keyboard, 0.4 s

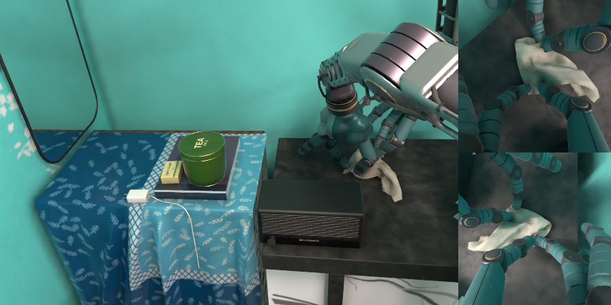R 407 790 1133, -50 86 -6, 10 13 99, 0, tips 0 -15 232, 37 124 232, 0 12 234, -37 131 229. L 301 803 1067, 20 97 14, 67 -3 -74, 16, tips 0 24 232, 37 -164 207, 0 -21 234, -37 -164 207. Camera 1770, -6 56 83, 100 10 0

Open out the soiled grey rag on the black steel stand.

L> x13 thumb 0 -4 0 middle 0 4 0
